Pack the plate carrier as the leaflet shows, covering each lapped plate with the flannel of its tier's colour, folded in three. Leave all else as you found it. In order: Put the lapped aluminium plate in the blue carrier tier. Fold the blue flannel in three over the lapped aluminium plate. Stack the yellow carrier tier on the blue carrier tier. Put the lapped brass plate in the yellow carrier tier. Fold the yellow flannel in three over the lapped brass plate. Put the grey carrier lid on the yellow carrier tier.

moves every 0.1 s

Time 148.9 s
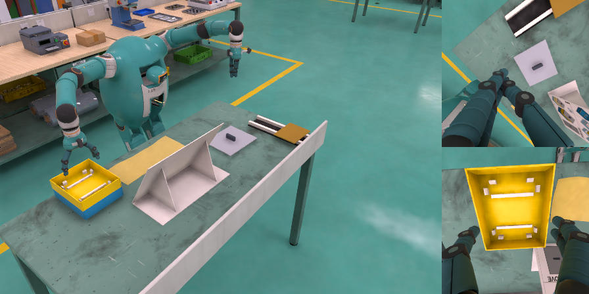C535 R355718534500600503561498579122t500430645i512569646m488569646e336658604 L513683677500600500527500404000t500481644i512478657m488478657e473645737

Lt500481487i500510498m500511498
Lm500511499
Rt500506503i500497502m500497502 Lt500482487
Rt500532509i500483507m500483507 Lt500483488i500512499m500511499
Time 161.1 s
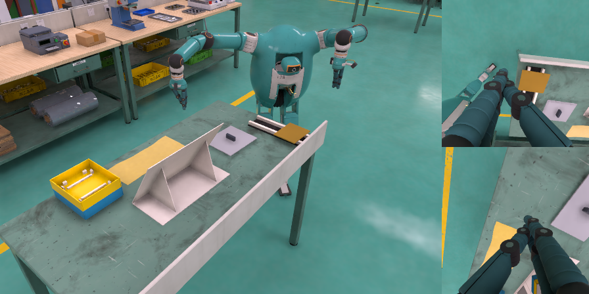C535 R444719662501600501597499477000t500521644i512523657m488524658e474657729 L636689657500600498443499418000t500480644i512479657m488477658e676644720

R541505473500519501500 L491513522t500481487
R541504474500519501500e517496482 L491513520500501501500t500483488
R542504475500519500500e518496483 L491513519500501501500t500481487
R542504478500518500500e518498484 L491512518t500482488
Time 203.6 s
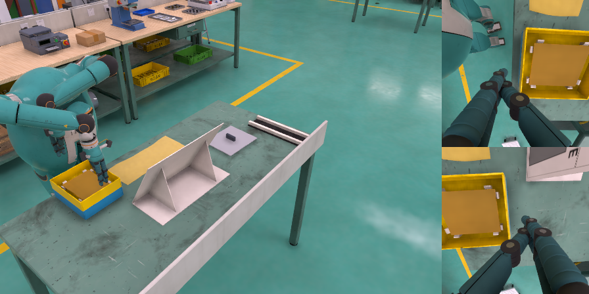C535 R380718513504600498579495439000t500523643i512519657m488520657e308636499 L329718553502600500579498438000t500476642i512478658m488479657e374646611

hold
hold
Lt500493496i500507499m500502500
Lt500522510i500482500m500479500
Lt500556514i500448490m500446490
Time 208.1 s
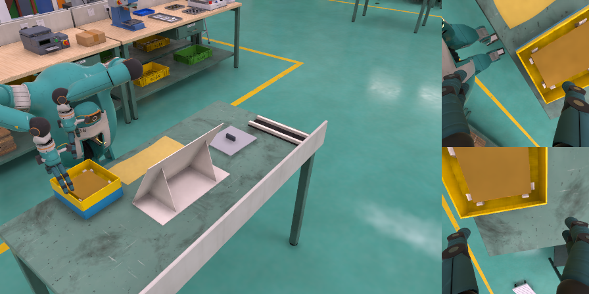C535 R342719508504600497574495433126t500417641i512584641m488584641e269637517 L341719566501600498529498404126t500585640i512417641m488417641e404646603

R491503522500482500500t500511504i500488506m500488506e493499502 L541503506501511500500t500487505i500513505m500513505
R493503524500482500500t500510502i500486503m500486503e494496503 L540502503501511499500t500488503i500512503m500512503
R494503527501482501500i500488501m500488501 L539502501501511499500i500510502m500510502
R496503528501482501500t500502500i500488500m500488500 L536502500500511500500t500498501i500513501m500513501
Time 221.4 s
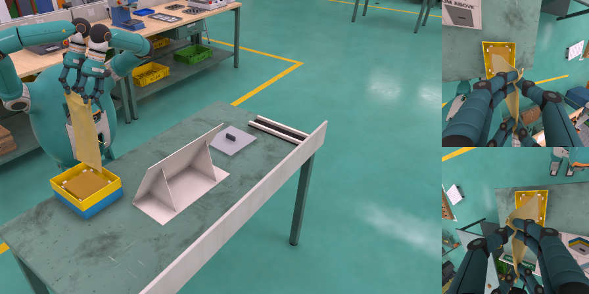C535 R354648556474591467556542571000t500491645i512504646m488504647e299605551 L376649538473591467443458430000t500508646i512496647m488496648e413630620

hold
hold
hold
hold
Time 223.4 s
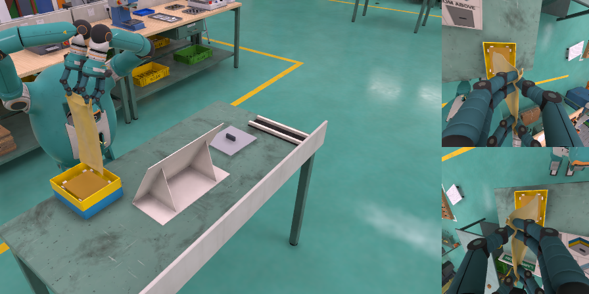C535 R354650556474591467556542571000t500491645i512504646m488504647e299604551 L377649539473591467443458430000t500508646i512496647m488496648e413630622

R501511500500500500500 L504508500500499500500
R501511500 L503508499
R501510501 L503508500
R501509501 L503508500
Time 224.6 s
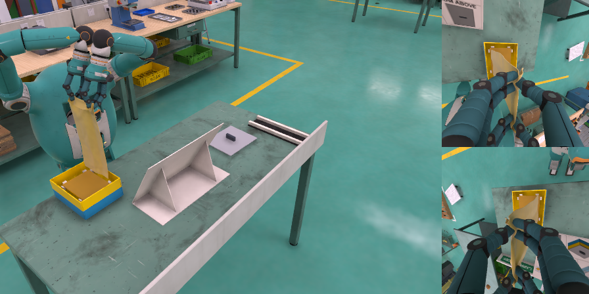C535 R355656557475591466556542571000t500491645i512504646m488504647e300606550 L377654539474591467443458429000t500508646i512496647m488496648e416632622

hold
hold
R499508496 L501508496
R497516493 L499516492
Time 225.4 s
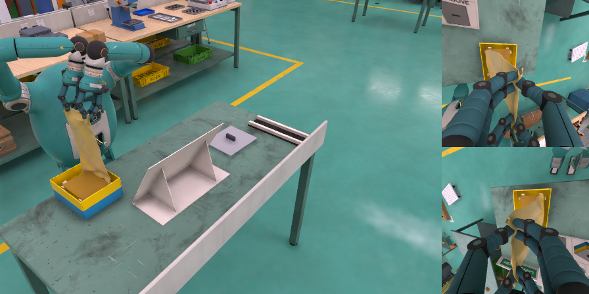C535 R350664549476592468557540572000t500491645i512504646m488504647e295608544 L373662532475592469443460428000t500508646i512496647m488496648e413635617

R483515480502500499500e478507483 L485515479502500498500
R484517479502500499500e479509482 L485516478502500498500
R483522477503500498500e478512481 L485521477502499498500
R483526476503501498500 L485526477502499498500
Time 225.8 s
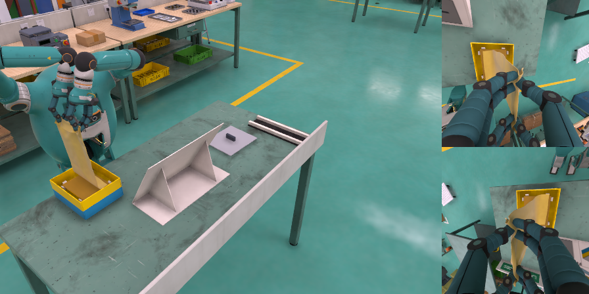C535 R344672540479593471557536574000t500491645i512504646m488504647e286612536 L366671523477593472442464427000t500508646i512496647m488496648e405638608

R483528477503501498500 L485527477502500498500
R483529478502500498500 L485528478502500498500
R485530481502500498500 L487530481502499498500
R489531486503500498500 L490531486502499497500
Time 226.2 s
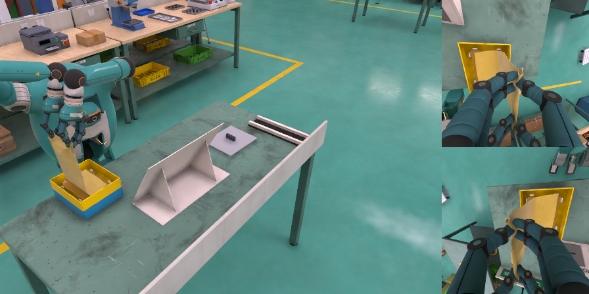C535 R337684532481595475559531575000t500491645i512504646m488504647e277619529 L360683515480595475441468426000t500508646i512496647m488496648e395643600

R499532499504500498500e499510492 L500530499503500497500
R509531513504500498500 L511528512503500497500
R515530520503500497500 L518527520503500497500
R516529520503500497500 L520528521504499498500
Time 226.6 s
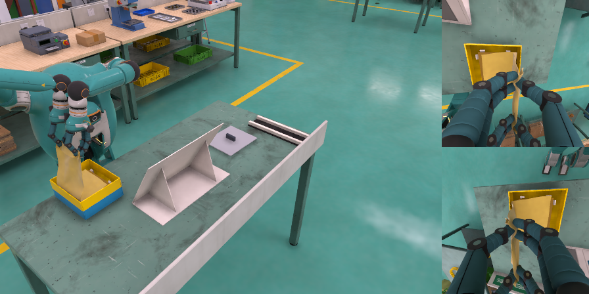C535 R341696537485597479559526576000t500491645i512504646m488504647e280622526 L364695521484597480440474424000t500508646i512496647m488496648e399648600

R515530519504501497500 L517528519504499498500
R514531519504501497500 L516529519504500497500
R514530521504500497500e522506499 L516528520503500497500
R515529522504500497500e524507500 L517527520503500497500
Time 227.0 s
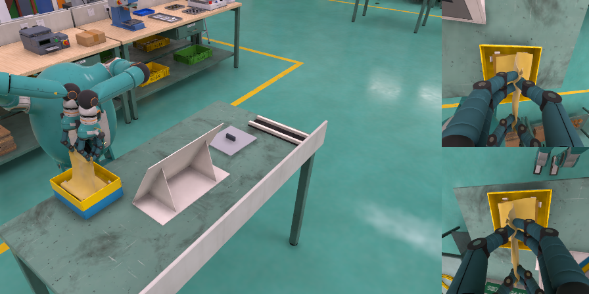C535 R348708546489598484561519577000t500491645i512504646m488504647e290625525 L370707529488598484439481423000t500508646i512496647m488496648e409651604

R516530522504500497500e526509500 L518528520504500497500
R516531521504500497500e526511499 L518529520504500497500
R515531519504500497500e524513499 L516529518504499497500
R511531516505500497500e519515497 L513530514504499497500
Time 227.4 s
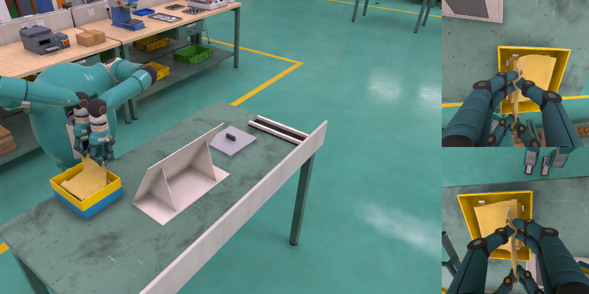C535 R355721554493599489561513578000t500491645i512504646m488504647e301629525 L377719537493599490439488422000t500508646i512496647m488496648e415655608

R499527501505500496500 L501526499504500497500
R486524485505500497500 L488523483505500497500
R478519475504500497500 L479518473504500496500
R477517474504500497500 L477518471503500496500
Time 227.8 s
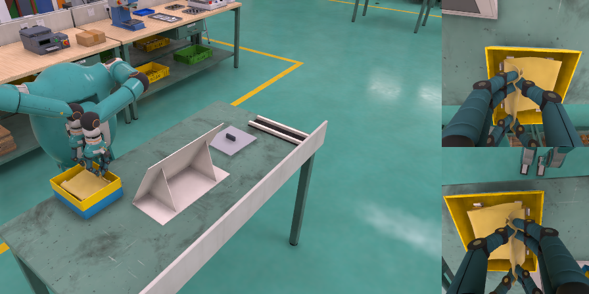C535 R350729548497600496561505579000t500491645i512504646m488504647e295635520 L371728530497600496438495422000t500508646i512496647m488496648e407661601

R480518478504500497500 L480520474503500497500
R484520483503500498500e477512490 L485522480503500498500
R492522492502500499500e493510494 L494524490
R500520501 L503521499
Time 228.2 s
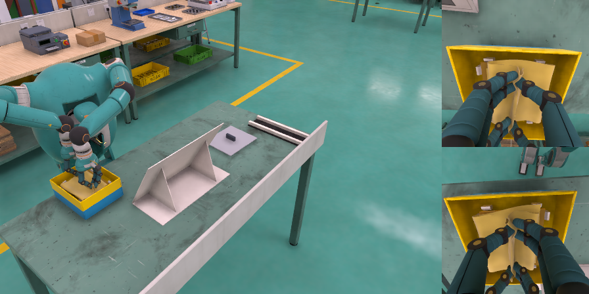C535 R345737542500600500561500579000t500491645i512504646m488504647e286641515 L366738524499600500438500422000t500508646i512496647m488496648e393668592

R503513504 L505512502
hold
R498502501 L501500500
L501500500
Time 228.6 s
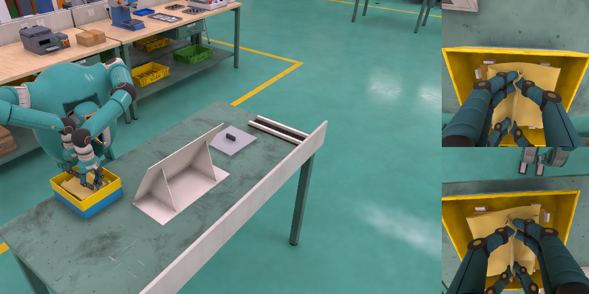C535 R346739543500600499561500579000t500491645i512504646m488504647e288642515 L367740524499600500438500422000t500508646i512496647m488496648e394670593

hold
R499502501
R498504501 L501501500
R498505501 L500502501
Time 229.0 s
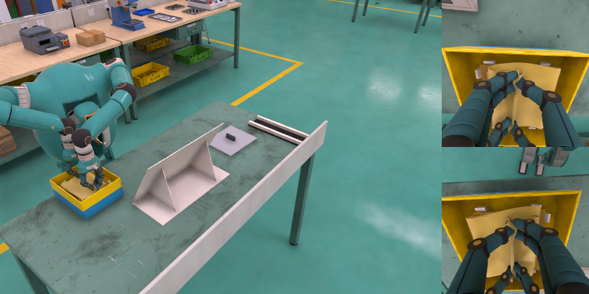C535 R346740543500600499561500579000t500491645i512504646m488504647e288642515 L367740524499600500438499422000t500508646i512496647m488496648e394670593

R498506501 L500502502
R498506501 L501502501
L501502501
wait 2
R497503499i500491496 L500503499t500485493i500511495
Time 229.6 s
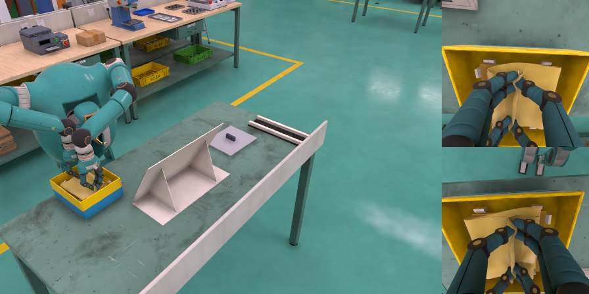C535 R346741543500600499561500579000t500491645i512504646m488504647e289643515 L367740525499600500438499422000t500508646i512496647m488496648e395670593

R495503497t500505496i500499498m500497497 L499503497t500494496i500502497m500504497
R493504495t500490500i500515501m500514500 L496503496t500510499i500486500m500487499
R493504495t500479501i500523501m500525500 L495503495t500522500i500476500m500479499
R495503496t500477501i500526501m500526500 L496502495t500524501i500474501m500475500
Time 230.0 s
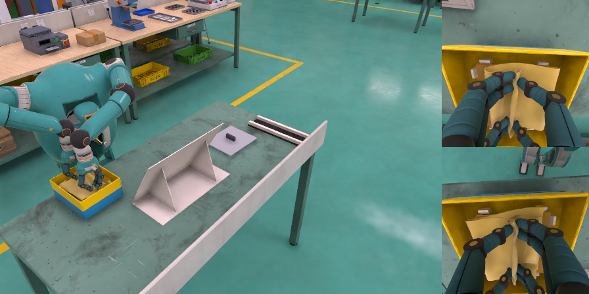C535 R344741542500600499561500579011t500484645i512512645m488513646e286643514 L365741523500600500438499422010t500515645i512488645m488488646e392671592

R497502497t500479501i500524501m500523500 L498501498t500522500i500476500m500476500
R498499498t500485500i500519500m500517500 L499498500t500515500i500481500m500482500
R499494499t500490500i500515500m500512500 L499493501t500510499i500485500m500487499
R500487501t500497500i500505500m500503500 L499486501500500500500t500503500i500495501m500496500
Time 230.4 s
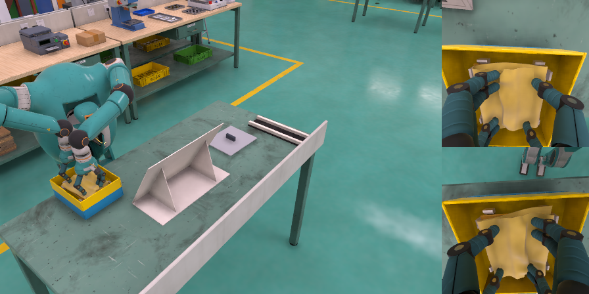C535 R343740541500600500561500579057t500463645i512536646m488537646e285643514 L365740523500600500438500422057t500537645i512464646m488464646e391670592

R500483501t500514498i500488499m500489499 L499482501t500486498i500512499m500512499
R499489501t500527494i500476497m500478497 L500487501t500473494i500524496m500523497
Rt500501501i500499501m500499501 L500495500t500499501i500501501m500501501
R500501500t500494502i500503501m500502501 Lt500506502i500497501m500497501
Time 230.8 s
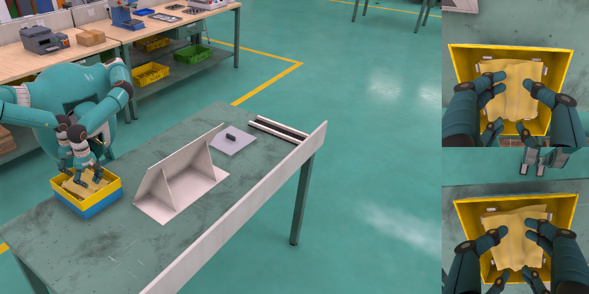C535 R343735541500600499561500579027t500480643i512523645m488524645e283641515 L365734523500600500438500422026t500521642i512478644m488477645e392667592

Lm500493502
hold
hold
R500500500 L500501500
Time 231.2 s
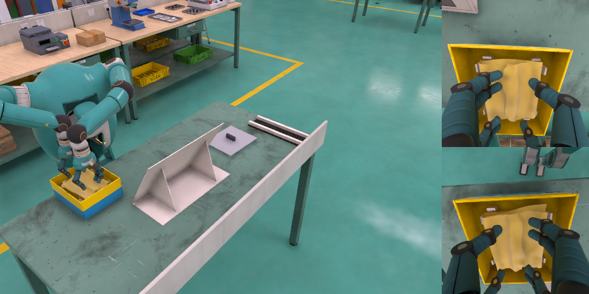C535 R343735541500600500562500579043t500469645i512530646m488529646e283641515 L365734523500600500438500422044t500531645i512471646m488470647e391667592

L500502500
hold
hold
hold
R499506499 L500507500
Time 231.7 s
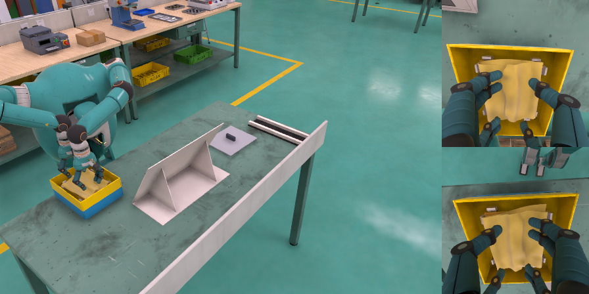C535 R343735541500600500562500579043t500469645i512530646m488529646e283641515 L365735523500600500438500422044t500531645i512471646m488470647e391667592

R498513498 L500514500
R499515498e504505498 L500516500
R500511499e505502499 L500512500
R500507500 L500507500
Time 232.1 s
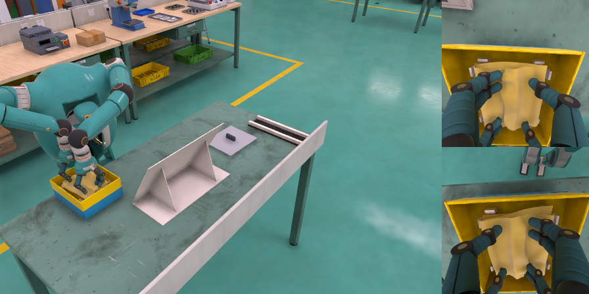C535 R343740541500600500562500579043t500469645i512530646m488529646e284642515 L365740523500600500438500422044t500531645i512471646m488470647e391670592

R500505500 L500505501
Li500499501
Ri500501501
Li500498501
hold
Rt500496500i500506500m500505500 Lt500505500i500493501m500494500
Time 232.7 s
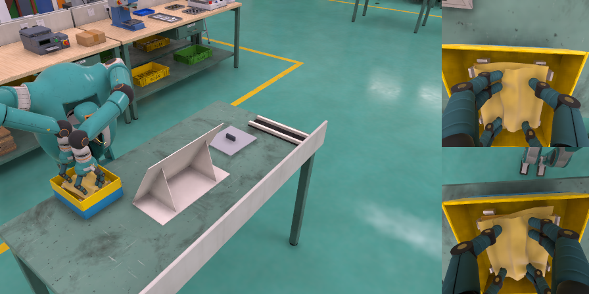C535 R343741541500600500561500579044t500469645i512529646m488529646e285643514 L365741523500600500438500422044t500531645i512471646m488470646e391671592

R499503498t500492500i500510500m500508500 L498502498t500508500i500489501m500490500
R498503496t500491500i500512500 L497502496t500509500i500488501m500489500
R497502496t500491500i500511501m500506500 L497503496t500504500i500489501m500491500
R497502497t500493500i500510501m500505500 L498503497i500491501
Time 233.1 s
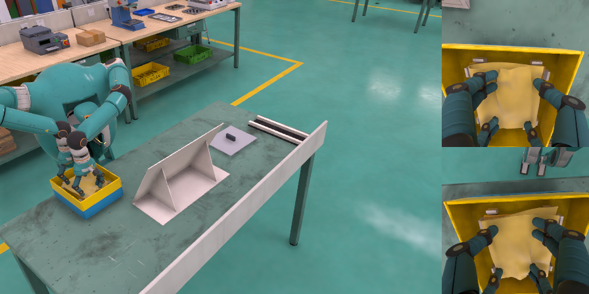C535 R342741540500600500561500579057t500462645i512536646m488537646e284643514 L364741522500600500438500422060t500539645i512463646m488461646e389671591

hold
Rm500503501 L500502499t500499500i500497501
R499498500 L501499500t500494499i500505500m500505500
R499493500t500494501i500508502m500502501 L501494500t500488499i500510500m500510500
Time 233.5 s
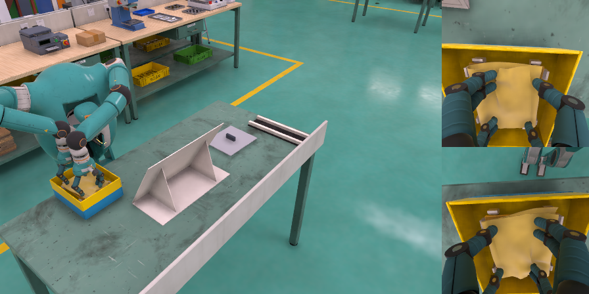C535 R342740539500600500561500579063t500460645i512541647m488539647e283643514 L364740521500600500438500422057t500536645i512463646m488461646e389671591

R500482499i500505501 L501482500t500485498i500513499m500513499
R500471500t500506500i500496500m500496500 L500471501t500490499
R499464501t500519497i500484498m500487498 L500463502t500510501i500494500m500495500
R499463500t500502500i500498500m500498500e486482509 L500463501t500513502i500491501m500492501
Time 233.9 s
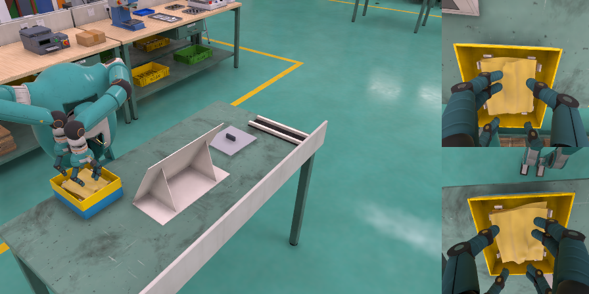C535 R341728539500600499561500579049t500468645i512535646m488533646e278639516 L364727522500600499438499422045t500531645i512469646m488468646e390665592

R500470499t500498500i500499500m500502500 L500470500
R501482500t500493501 L500482500
R501493501 L500494500
hold
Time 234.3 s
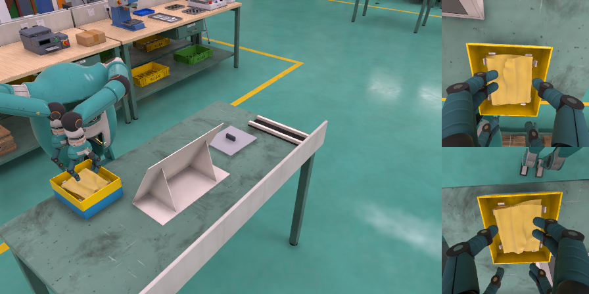C535 R342720539500600500562500579058t500462645i512537647m488537647e275634518 L364721522500600500438499422057t500538646i512464647m488463646e389660592

hold
L500500500
hold
R500500500
R498499498 L505500506t500495500i500505500m500505500
R494497496 L514499516
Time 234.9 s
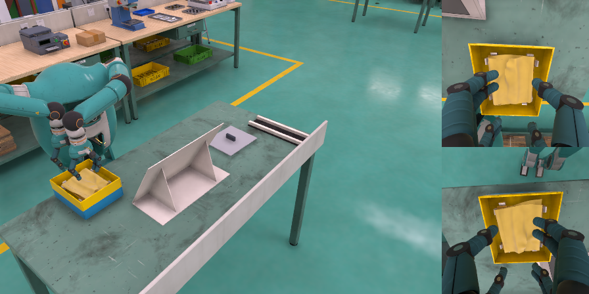C535 R341720539500600500562500579058t500462645i512537647m488537647e275634518 L365721523500600500438500422053t500536646i512466647m488465646e390660593

R489493492 L525498527t500495500i500505500m500505500
R482488487 L532498536m500502500
R475485482 L534498541t500489498i500509499m500508499e548487533
R470483479 L534498543501501500500t500496499i500503499m500503499
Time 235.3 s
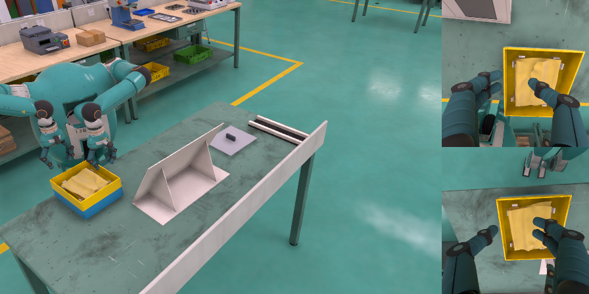C535 R332715533500600500561500579058t500462645i512537647m488537647e264635519 L379720539500600499438499422039t500528645i512472646m488471646e410655604

R467482476 L534497542t500501500i500499500m500501500
R465482475 L535499541i500497501
R464482475 L535499540
R465482477 L535498540501501500500
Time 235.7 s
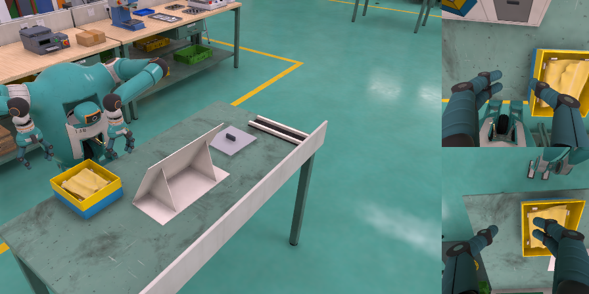C535 R317707522501600500561500579058t500462645i512537647m488537647e244640523 L393719556500600499437499422044t500531645i512470647m488471646e426652621

R468482479 L535497540
R473484481 L535497540
R480487484 L535498540
R487492488 L534499540e517497547
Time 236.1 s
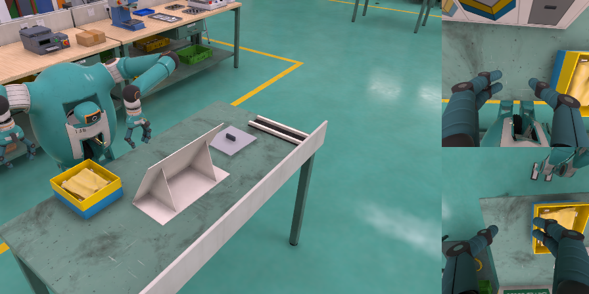C535 R307700515501600500561500579058t500462645i512537647m488537647e233644528 L408718574500600499437500423044t500531645i512470647m488471646e436652640

R492495493 L535499541500501500500e513497548
R497498497 L535499540e510499549
L536499540e507500548
L536499540
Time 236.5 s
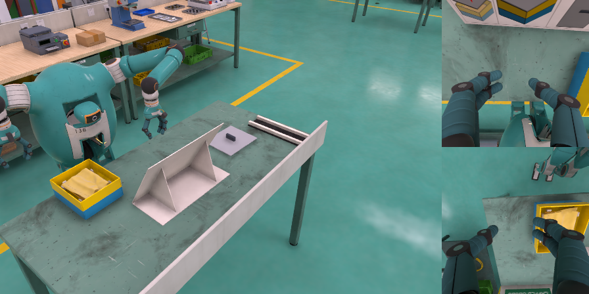C535 R305700513500600500561500579058t500462645i512537647m488537647e232645528 L424717591500600499436499423044t500531645i512470647m488471646e441651661

L535500539501501500500
L536499537
L537501537
L539502536
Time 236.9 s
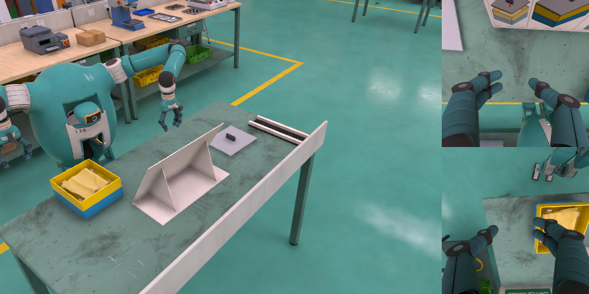C535 R305700513500600500561500579058t500462645i512537647m488537647e232645528 L439717607500600499435499424044t500531645i512470647m488471646e441652680

L540503534
L541504532501501500500
L542507530e494500520
L544510527
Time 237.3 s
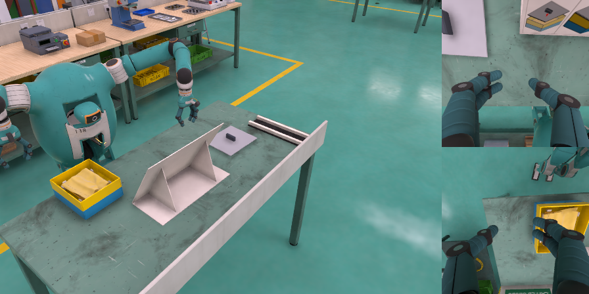C535 R305700513500600500562500579058t500462645i512537647m488537647e232645528 L457720621500600500434500424044t500531645i512470647m488471646e438654692

L545512525
L546514525
L548515523
L547516521500501499500
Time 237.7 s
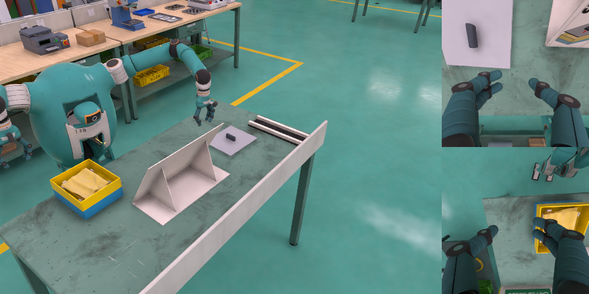C535 R305700513500600500562500579058t500462645i512537647m488537647e232645528 L477726631499600500434500425044t500531645i512470647m488471646e438656694

L547517518
L548517516
L548518515
L547518515
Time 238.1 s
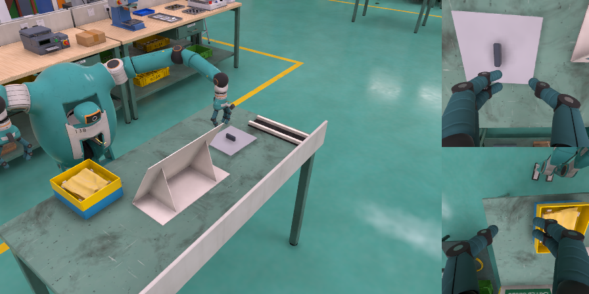C535 R305700513500600500562500579058t500462645i512537647m488537647e232645528 L498733638499600500434500425044t500531645i512470647m488471646e441662688

L540516513500501499500
L532512510
L520508505
L508503502
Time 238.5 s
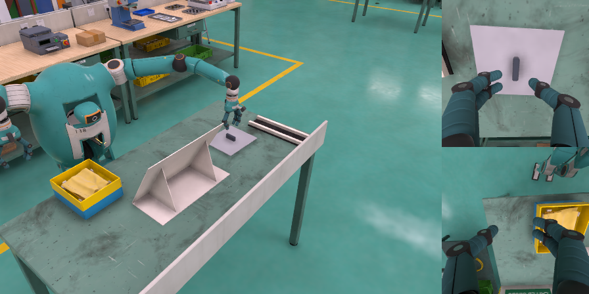C535 R305700513500600500562500579058t500462645i512537647m488537647e232645528 L509738642500600500433500426044t500531645i512470647m488471646e444669678

hold
L500499500500500500500
L500500499
hold
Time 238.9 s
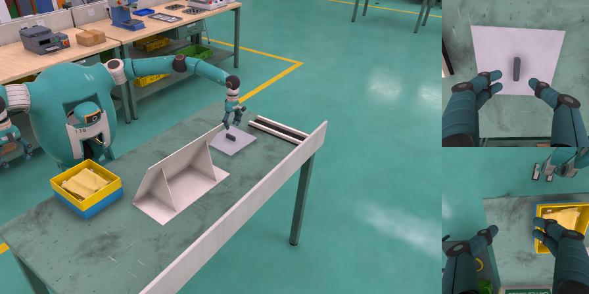C535 R305700513500600500562500579058t500462645i512537647m488537647e232645528 L509738642500600500433500426044t500531645i512470647m488471646e444669678

hold
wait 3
R501500499
hold
R500500500
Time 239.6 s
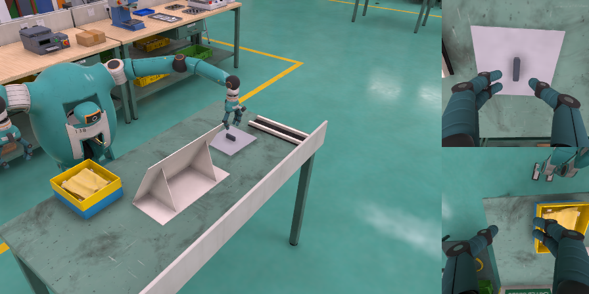C535 R306700513500600500562500579058t500462645i512537647m488537647e232645528 L509738642500600500433500426044t500531645i512470647m488471646e444669678

hold
L500502500
L498514500
L496526499e500506501
L496532499
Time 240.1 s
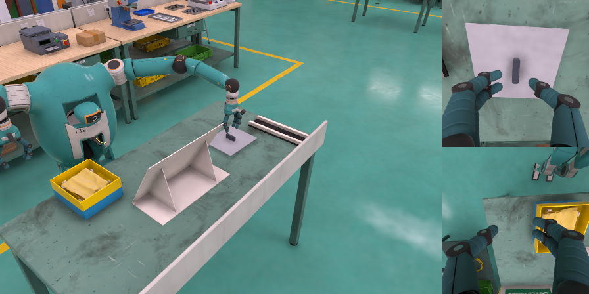C535 R306700513500600500562500579058t500462645i512537647m488537647e232645528 L509743642500600500433500426044t500531645i512470647m488471646e445671678

L497532500
L498526501
L500518501
L500509500
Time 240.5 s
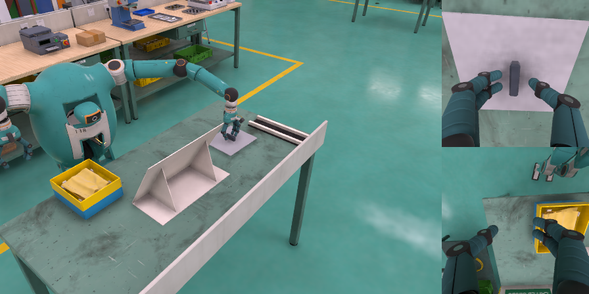C535 R306700513500600500562500579058t500462645i512537647m488537647e232645528 L508754642500600500433500426044t500531645i512470647m488471646e445676677

hold
L500500500
hold
hold
Lt500496500i500505499m500504500
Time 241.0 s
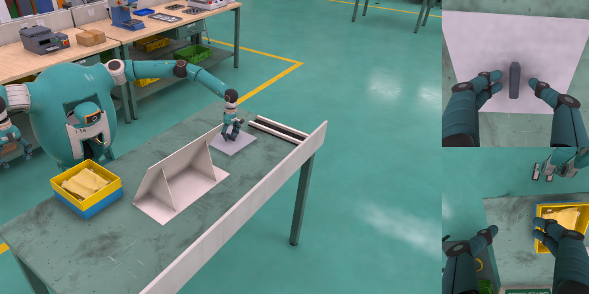C535 R306700513500600500562500579058t500462645i512537647m488537647e232645528 L508755642500600500433500426044t500531645i512470647m488471646e445676677

Lt500495500i500506499
Lm500504500
Lt500496500i500504500m500504500
Lt500496500i500504500m500504500
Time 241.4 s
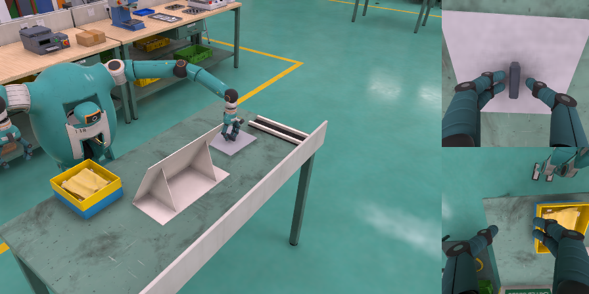C535 R306700513500600500562500579058t500462645i512537647m488537647e232645528 L508755642500600500433500426033t500525645i512476646m488476646e445676677

Lt500496500i500504500m500504500
Lt500496500i500504500m500504500
Lt500496500i500504500m500504500
Lt500496500i500504500m500504500
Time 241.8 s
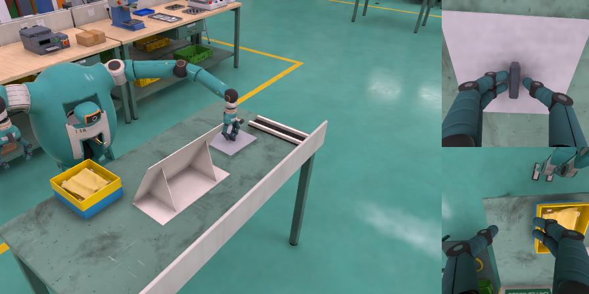C535 R306700513500600500562500579058t500462645i512537647m488537647e232645528 L508755642500600500433500426023t500520645i512481646m488480646e445676677

Lt500496500i500504500m500504500
Lt500496500i500504500m500504500
Lt500496500i500504500m500504500
Lt500496500i500499500m500504500
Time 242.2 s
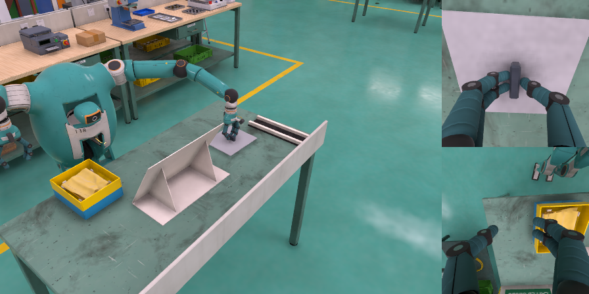C535 R306700513500600500562500579058t500462645i512537647m488537647e232645528 L508755642500600500433500426015t500516645i512484647m488484647e445676677

Lt500496500m500499500
Lt500501500i500501500m500501500
Lt500490496i500510497m500509497
Lt500480489i500518493m500519492
Lt500472484i500523489m500523489
Li500522490
